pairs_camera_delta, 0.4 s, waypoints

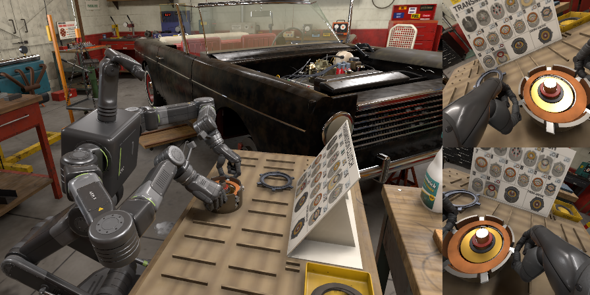R -20 186 1051, 16 73 66, 92 14 -37, 0, tips 16 42 106, 19 52 107, 7 44 68, -10 41 61, -21 40 55. L 28 123 1193, -5 99 12, -97 -8 22, 0, tips 17 -42 106, 19 -50 107, 7 -43 69, -10 -41 61, -21 -41 55. Base. Camera 642, -3 -92 -40

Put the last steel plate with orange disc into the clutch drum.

R: position x=+0 y=+1 z=-2 rotation rx=-1.2 ry=-0.1 rz=+0.3 thumb thumb_x=+1 thumb_y=+0 thumb_z=-1 index index_x=+0 index_y=+0 index_z=+0 middle middle_x=+0 middle_y=+0 middle_z=+1 ring ring_x=+0 ring_y=-1 ring_z=+1 little little_x=+0 little_y=+0 little_z=+1 | L: position x=+1 y=-1 z=+2 rotation rx=+1.4 ry=+0.5 rz=-0.4 thumb thumb_x=+1 thumb_y=-1 thumb_z=-1 index index_x=+0 index_y=+2 index_z=-1 middle middle_x=+0 middle_y=+0 middle_z=+0 ring ring_x=+0 ring_y=+0 ring_z=+0 little little_x=+0 little_y=+0 little_z=+0 | base forward=+0 left=+0 turn_left=+0.0
